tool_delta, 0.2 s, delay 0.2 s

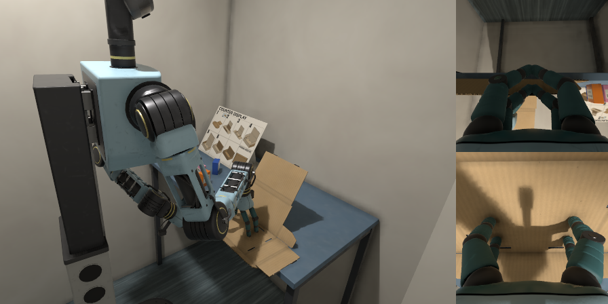R 89 641 843, 7 100 5, -59 0 80, 111, tips 18 -64 131, 19 63 131, -19 63 131, -19 -62 131. L -81 643 828, 60 66 44, -59 0 81, 0, tips 19 4 129, 19 -5 131, -19 -4 130, -19 5 130. Base. Camera 1457, 2 39 92, 100 -6 0

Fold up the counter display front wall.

R502499509500499500485t501505501i500498502m500499500r500500500 L456499512500521500501t500472478i500543459m500542460r500458461 B500500500
